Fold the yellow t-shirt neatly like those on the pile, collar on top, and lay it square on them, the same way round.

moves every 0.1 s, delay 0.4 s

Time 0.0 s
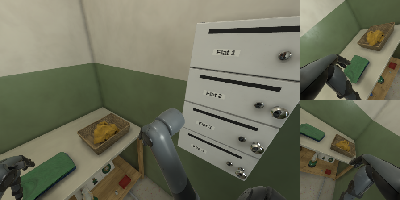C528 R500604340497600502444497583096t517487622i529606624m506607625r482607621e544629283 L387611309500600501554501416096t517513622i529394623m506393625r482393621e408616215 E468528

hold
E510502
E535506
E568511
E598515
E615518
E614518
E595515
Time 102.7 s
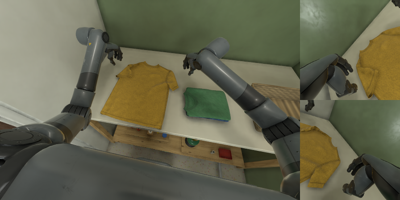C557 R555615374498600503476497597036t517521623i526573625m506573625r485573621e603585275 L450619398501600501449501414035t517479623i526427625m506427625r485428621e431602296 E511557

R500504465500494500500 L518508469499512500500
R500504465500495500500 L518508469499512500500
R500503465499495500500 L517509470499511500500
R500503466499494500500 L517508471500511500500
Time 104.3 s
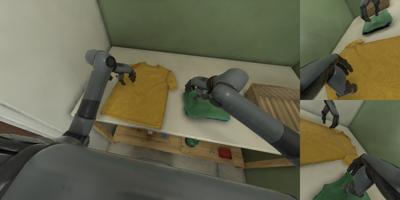C557 R555620336497600502456497590036t517521623i526573625m506573625r485573621e620585245 L470627365501600500418501443035t517479623i526427625m506427625r485428621e430615274 E511557

hold
hold
L500500501
hold
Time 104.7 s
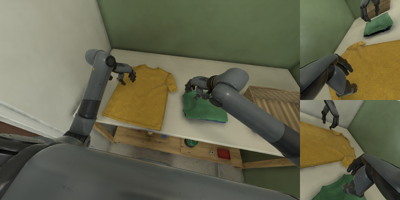C557 R555619336497600502456497590036t517521623i526573625m506573625r485573621e620585245 L470627365501600500418501443035t517479623i526427625m506427625r485428621e431615274 E511557

hold
R500499500 B500500501
B500500510
B500500527
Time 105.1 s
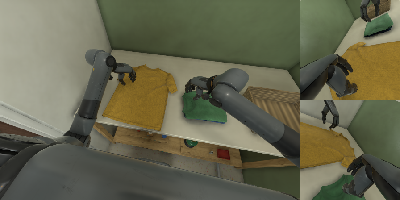C557 R555620336497600502456497590036t517521623i526573625m506573625r485573621e620585245 L470627365501600500418501443035t517479623i526427625m506427625r485428621e431615274 E511557

R499500500 L498500500 B500500546
B500500558
R497500501 B500500562
L499500499 B500500559
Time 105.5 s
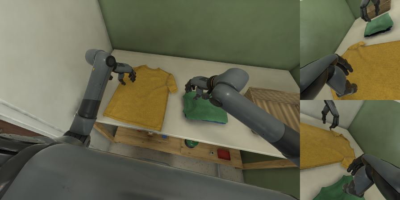C557 R555619336497600502456497590036t517521623i526573625m506573625r485573621e620584244 L470627365501600500418501443035t517479623i526427625m506427625r485428621e431615275 E511557

B500500549
B500500533
R501499499 L502499500 B500500514
R502500499 L503500500
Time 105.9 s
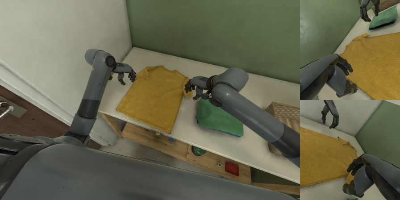C557 R555619336497600502456497590036t517521623i526573625m506573625r485573621e620585245 L470627365501600500418501443035t517479623i526427625m506427625r485428621e431615274 E511557

R502500499
hold
hold
hold
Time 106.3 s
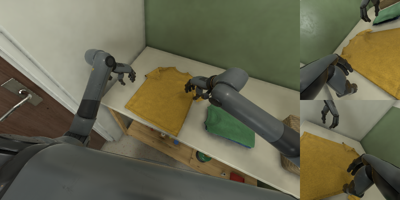C557 R555619336497600502456497590036t517521623i526573625m506573625r485573621e620585246 L470627365501600500418501443035t517479623i526427625m506427625r485428621e431615274 E511557

hold
L500499500
hold
hold
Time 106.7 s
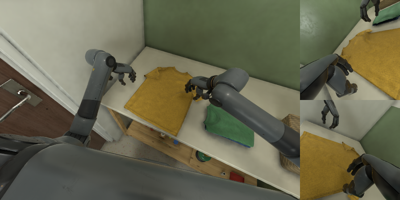C557 R555619336497600502456497590036t517521623i526573625m506573625r485573621e620585245 L470627365501600500418501443035t517479623i526427625m506427625r485428621e431615274 E511557

R492507485500499500500t500498500i500502500m500502500r500502500 L498506490500504500500t500502500i500498500m500498500r500497500
R485515469500498500500r500503500 L497511480500508500500
R482517463500498500500 L496513475500509500500i500498500m500498500
R482516465500498500500 L496512475500509500500
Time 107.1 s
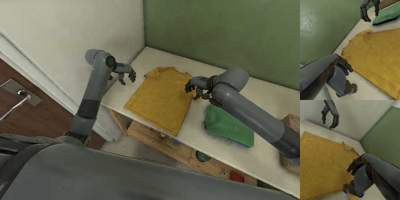C557 R555619336497600502456497590036t517521623i526573625m506573625r485573621e620585245 L470627365501600500418501443035t517479623i526427625m506427625r485428621e430615274 E511557

R481518465500498500500 L496513477500509500500
R481519466500498500500 L497513479500510500500
R481518465500498500500 L497512479499510500500
R481517465500498500500 L497512478499509500500
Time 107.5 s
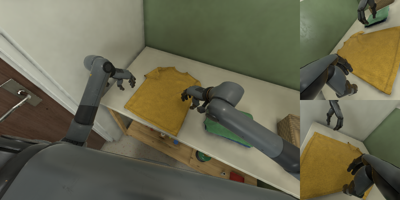C557 R549625324497600502454497589039t517519623i526575625m506575625r485575621e620587238 L469632357501600500412501452039t517481623i526425625m506425625r485425621e428616269 E511557

R482515467500497500500e481521468 L497511480500508500500
R483514470e451543447 L498511482500507500500
R487514477500499500500e442540446 L498510486500506500500
R494513487e466518469 L498511492
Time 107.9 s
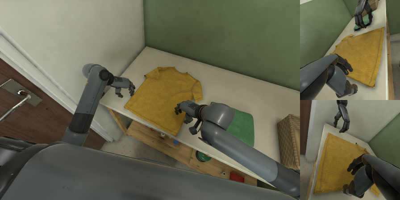C557 R541633308497600503452496587039t517519623i526575625m506575625r485576621e618591228 L468637347501600500406501466039t517481623i526425625m506425625r485425621e425617260 E511557

R498513495 L499512497
R499512498 L500512499
R499509499 L500510498
R499504498 L500505498
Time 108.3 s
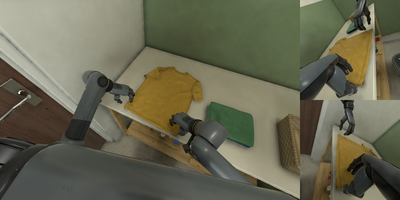C557 R535639297497600503449496586039t517519623i526575625m506575625r485576621e602604209 L467642340501600501403501475039t517481623i526425625m506425625r485425621e423617254 E511557

hold
R500500500
hold
hold
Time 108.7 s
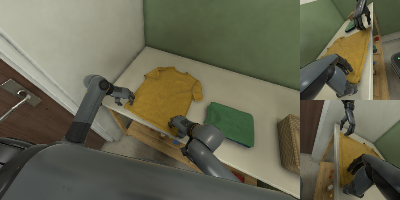C557 R534644295497600503449496586039t517519623i526575625m506575625r485576621e598605205 L467646338501600500403501475039t517481623i526425625m506425625r485425621e423617251 E511557

hold
L499500500
L499501501
hold
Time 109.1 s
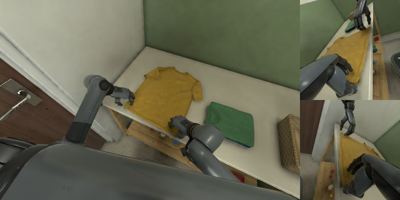C557 R534644295497600503449496586039t517519623i526575625m506575625r485576621e598605204 L467646339501600500403501475039t517481623i526425625m506425625r485425621e423617251 E511557

hold
hold
R501504501 L501503500
R502507501 L502506501
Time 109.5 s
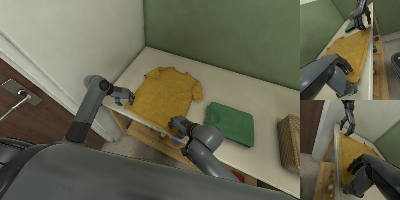C557 R534644295497600503449496586039t517519623i526575625m506575625r485576621e599605205 L467647339501600500403501475039t517481623i526425625m506425625r485425621e423617251 E511557

R503508502 L502507502e505501501
R503508502 L501507503
R503508502 L501508503
R502507502 L502508502
R501504501
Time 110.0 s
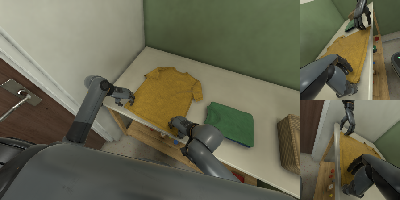C557 R535645296497600503449496586039t517519623i526575625m506575625r485576621e599605205 L467648339501600500403501475039t517481623i526425625m506425625r485425621e423617251 E511557

R501502500
Li500498500m500499500
hold
Rt500503500i500497500m500498500r500498500 Lt500497500i500502500m500502500r500504500
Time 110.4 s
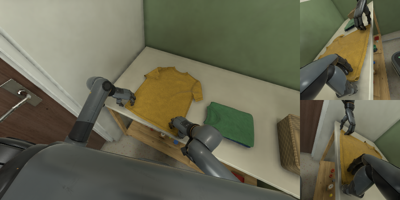C557 R536649297497600503449496586039t517519623i526575625m506575624r485576621e599605205 L468651341501600500403501475038t517481623i526426625m506426624r485425621e424617252 E511557

Rt500505500i500495500m500495500r500496500 Lt500495500i500504500m500504500r501506500
Rr500496500
Rt500504500i499495500m500495500r500496500 L499503501499500501500t500496500i500504500m500504500r501506500
Rt500503500i499494500m500495500r500496500 Lt500497500i500504500m500504500r501506500
Rt500503500m500495500r500496500 Lt499497500i500504500m500504500r501506500
